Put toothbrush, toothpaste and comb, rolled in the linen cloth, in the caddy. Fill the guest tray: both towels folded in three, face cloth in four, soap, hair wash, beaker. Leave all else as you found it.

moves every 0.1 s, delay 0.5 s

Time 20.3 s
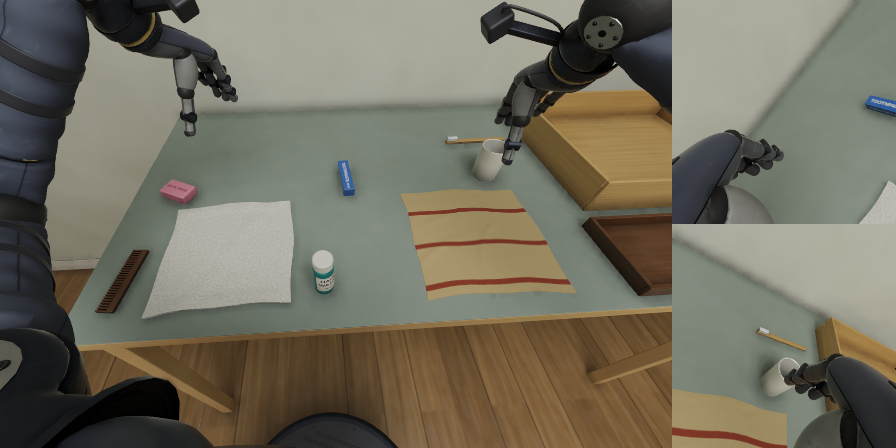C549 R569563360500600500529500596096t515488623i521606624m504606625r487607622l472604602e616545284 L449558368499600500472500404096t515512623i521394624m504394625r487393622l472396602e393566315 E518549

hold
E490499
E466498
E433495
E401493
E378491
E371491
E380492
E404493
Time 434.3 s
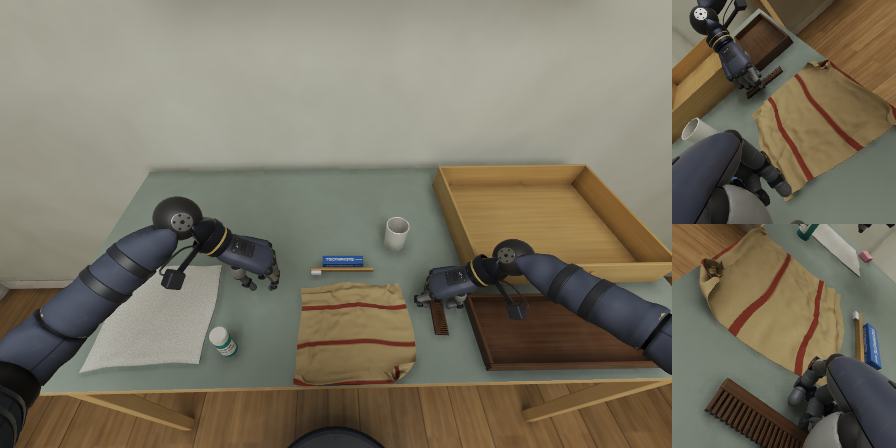C548 R563664336501600500400501502026t516519607i516575608m506544574r490540566l479539560e623590275 L461635331500600500400500499012t515473624i515434626m506457575r490460566l479461560e391603273 E500549

hold
hold
Rt500504500i500496501 L500500500
Rt500505500
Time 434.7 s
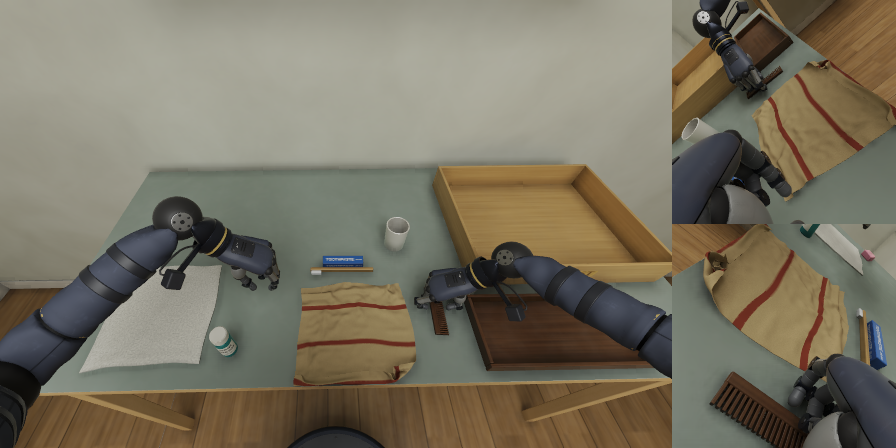C548 R563667336500600500400500502026t516519607i516575608m506544574r490540566l479539560e623591275 L461635331500600500400500499012t515473624i515434626m506457575r490460566l479461560e391603273 E500549

Ri500495501
Ri500495501
Ri500495501
Rt501502500i501495500
Rt500499500i500499500
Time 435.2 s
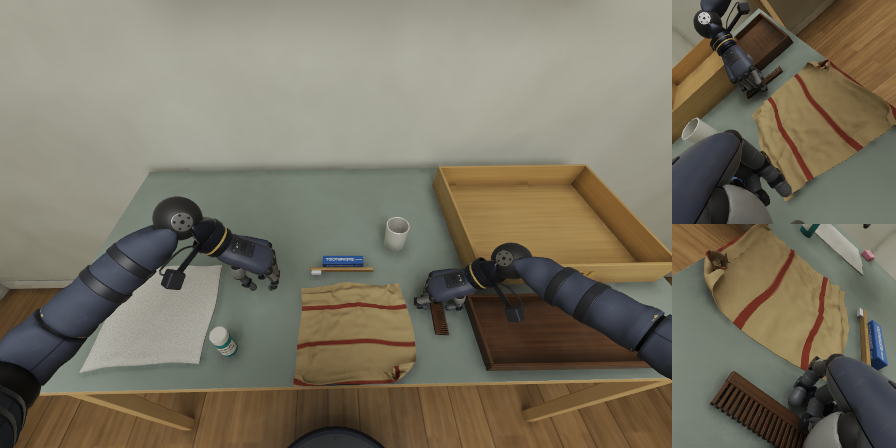C548 R563667336500600500400500502023t516520607i517573607m506544574r490540566l479539560e623591275 L461635331500600500400500499012t515473624i515434626m506457575r490460566l479461560e391603273 E500549

Rt500502499i500498499m500500498r500500498l500501498
Rt500503499m500500497r500500497l501500497
R501500500t500504499i500496499m500500497r500500497l501500497
R501498500m500500497r500500497l501500497
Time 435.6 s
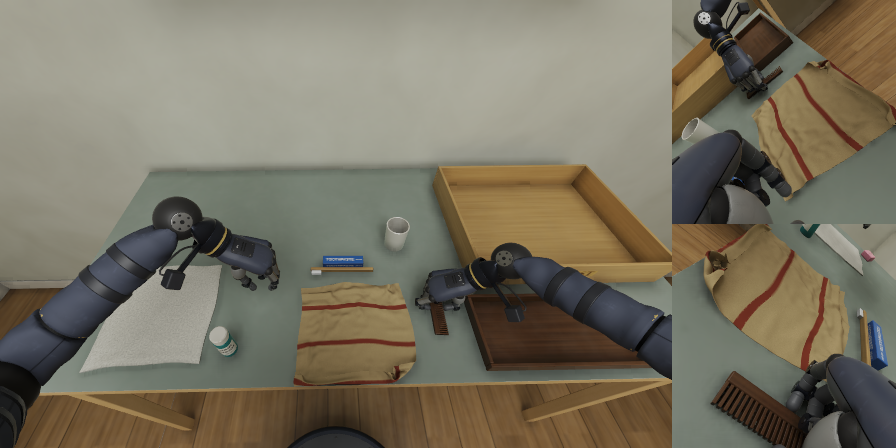C548 R563667336500600500400500502018t516523607i517568608m506544574r490540566l479539560e623591275 L461635331500600500400500499012t515473624i515434626m506457575r490460566l479461560e391603273 E500549

R500495499i501495499m500500497r500500497
R499492499m500500497r500500497l500500498
R499490499t500503499m500500497r500500497l500500498
R497489499500502500500
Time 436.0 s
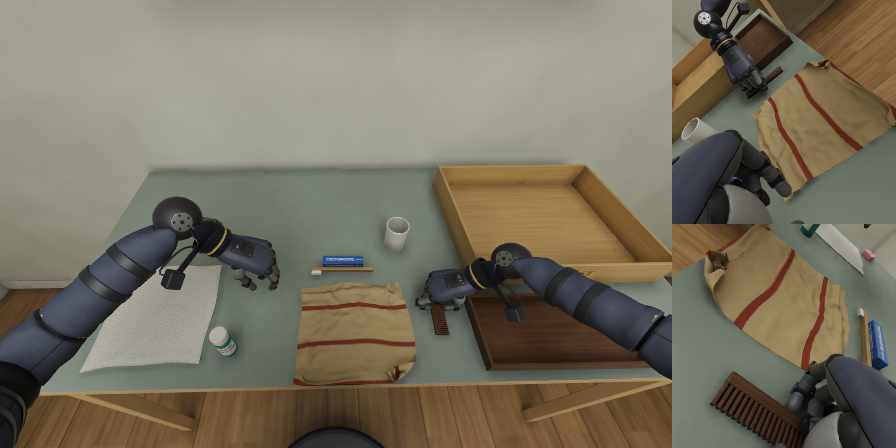C548 R563667336500600500400500502016t517524606i517568607m506544572r490540564l479539557e623591275 L461635331500600500400500499012t515473624i515434626m506457575r490460566l479461560e391603273 E500549

R495488498500504501500m500500497r500501498l500501498e505491499
R493489498500507501500
R491491498500509500500
R488495496499512500500m500501499r499501499l500501499
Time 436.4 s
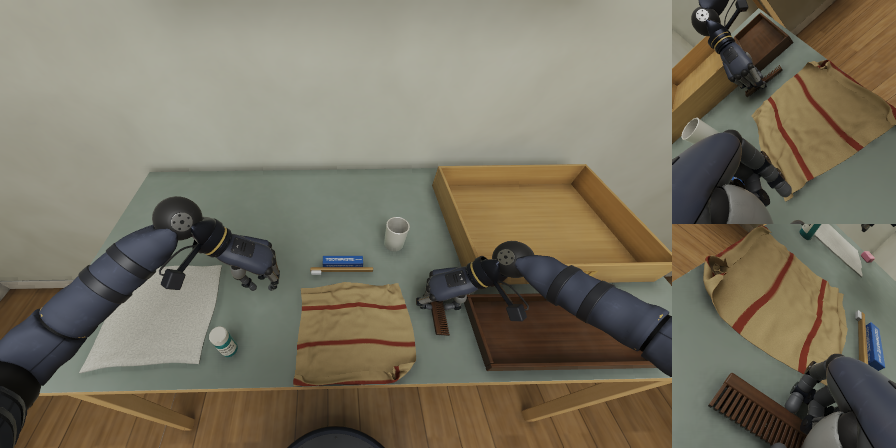C548 R563664335501600500400501502016t517525607i517567608m506544568r490540560l479539554e624590274 L461635331500600500400500499012t515473624i515434626m506457575r490460566l479461560e391603273 E500549

R487497497500515500500
R486499498500517500500
R485500498500517500500
R484500497500516500500
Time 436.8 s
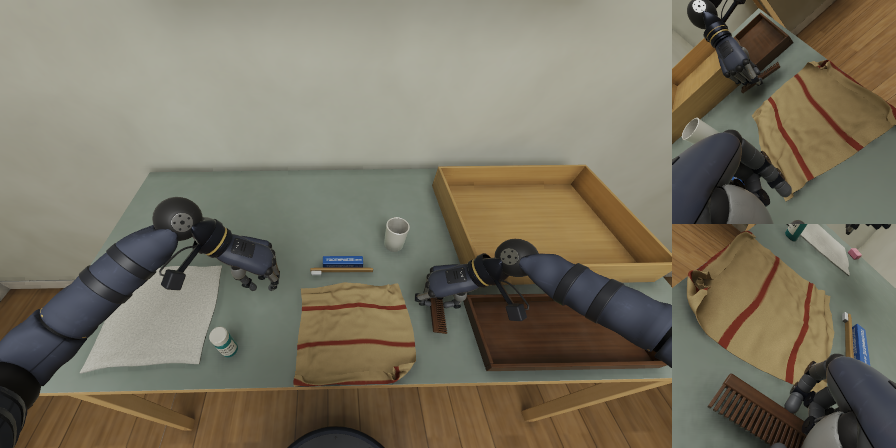C548 R560660335500600500401500511016t517525607i518567608m506544565r491541558l479540553e626587273 L461636331500600500400500499012t515473624i515434626m506457575r490460566l479461560e391603273 E500549

R483500497500516500500
R482500498500516500500
R481500498500517500500
R481500498500517500500
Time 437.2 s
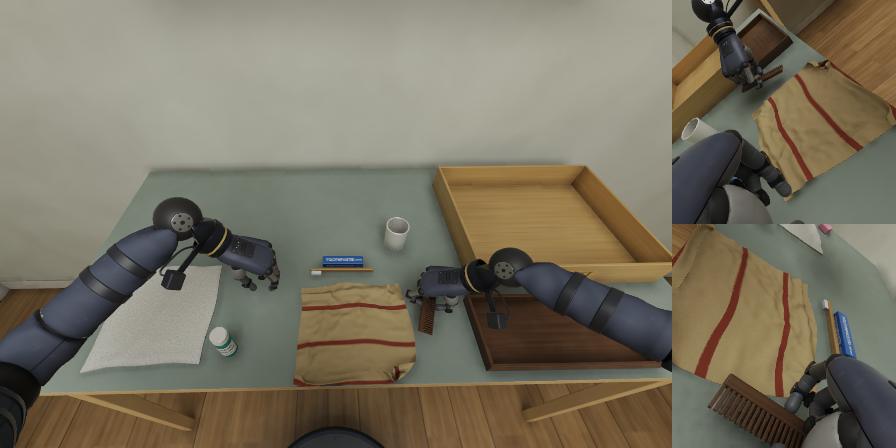C548 R554660333500600499406501535017t517525607i518567608m506545564r490541557l478541552e627587271 L461636331500600500400500499012t515473624i515434626m506457575r490460566l479461560e391603273 E500549

R480500497500517500500
R480500498501517500500
R480499499501517500500
R480499498500516500500
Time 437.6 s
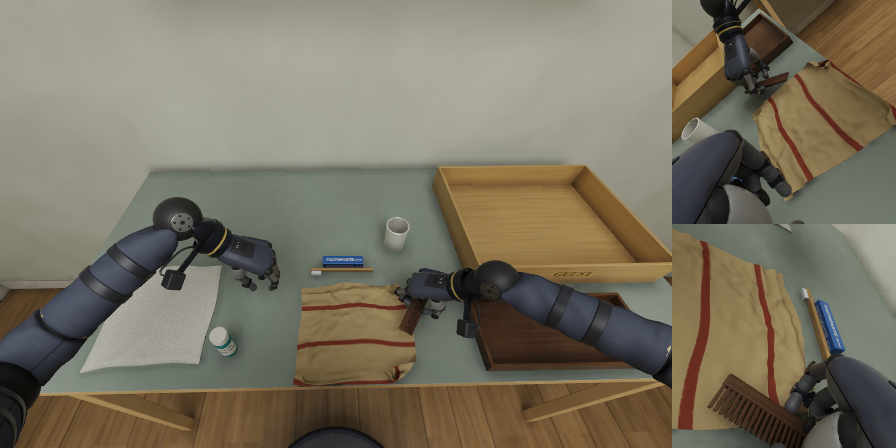C548 R547660332500600499417501556017t517525607i518567608m506545564r490541557l478541552e625591270 L461636331500600500400500499012t515473624i515434626m506457575r490460566l479461560e391603273 E500549

R481500498500516500500
R481500499500517500500
R481500498500517500500
R481500498500516499500
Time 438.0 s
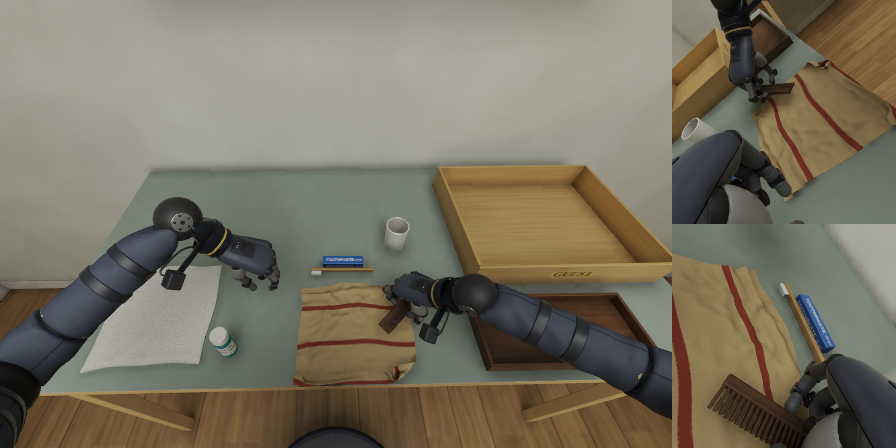C548 R538660331500600500434500575017t517525607i518567608m506545564r490541557l478541552e619600268 L461636331500600500400500499012t515473624i515434626m506457575r490460566l479461560e391603273 E500549

R482500498500516499500
R483499498501517500500
R484499497501516500500e473518499
R484501497500514500500e475515501
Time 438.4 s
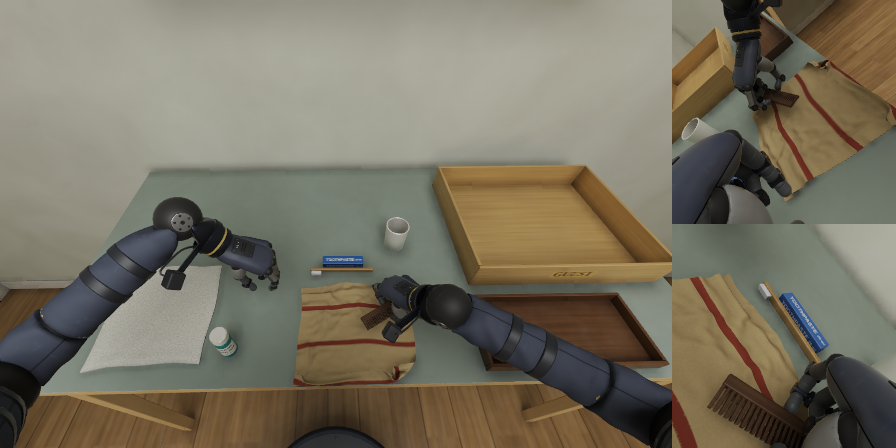C548 R530660330499600499455500589017t517525607i518567608m506545564r490541557l478541552e610611266 L461636331500600500400500499012t515473624i515434626m506457575r490460566l479461560e391603273 E500549

R485503498500511499500
R486505498500508499500
R486507498500506500500
R488508498500505500500
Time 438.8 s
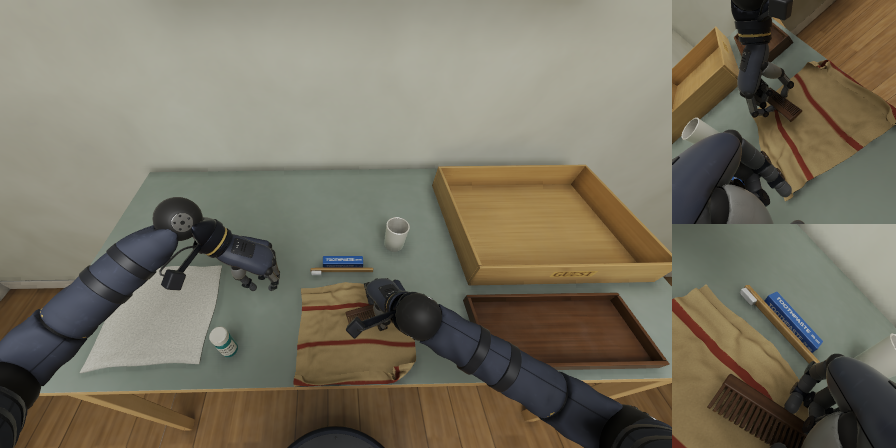C548 R523659329499600500475500597017t517525607i518567608m506545564r490541557l478541552e601618265 L461636331500600500400500499012t515473624i515434626m506457575r490460566l479461560e391603273 E500549

R491507499500503500500
R494505499500502500500
R496503499500502500500
hold
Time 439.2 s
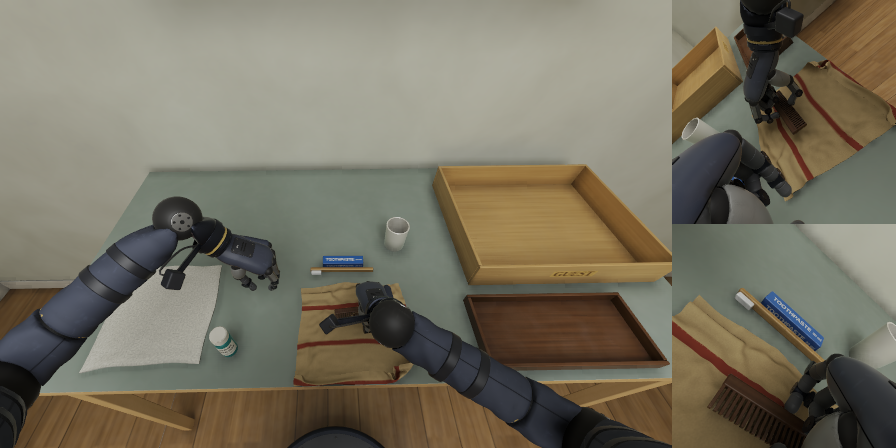C548 R516661328500600500492500600017t517525607i518567608m506545564r490541557l478541552e589624265 L461635331500600500400500499012t515473624i515434626m506457575r490460566l479461560e391603273 E500549

R499500500
hold
hold
R500502500
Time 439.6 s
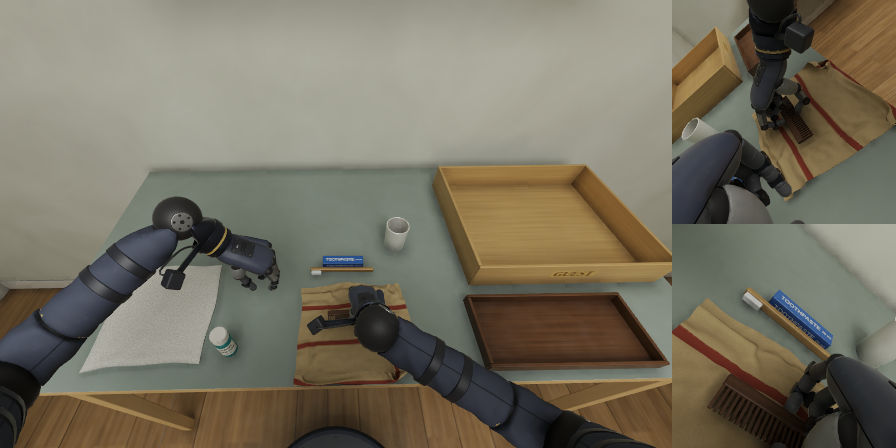C548 R513664327500600500496500600017t517525607i518567608m506545564r490541557l478541552e585626264 L461635331500600500400500499012t515473624i515434626m506457575r490460566l479461560e391603273 E500549

R500503500
R500505500
R500506500
R500505500
R500503500
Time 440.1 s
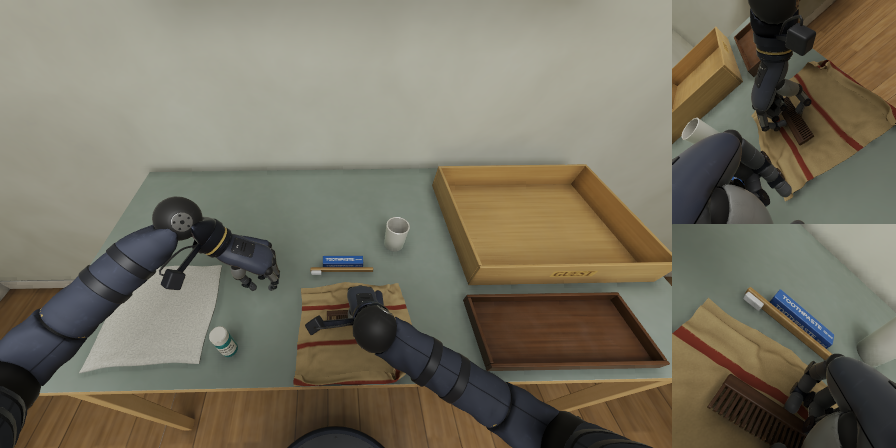C548 R513664327500600500496500600017t517525607i518567608m506545564r490541557l478541552e584626264 L461635331500600500400500499012t515473624i515434626m506457575r490460566l479461560e391603273 E500549

R500502500
hold
hold
Rt500502499i500497499r500501500
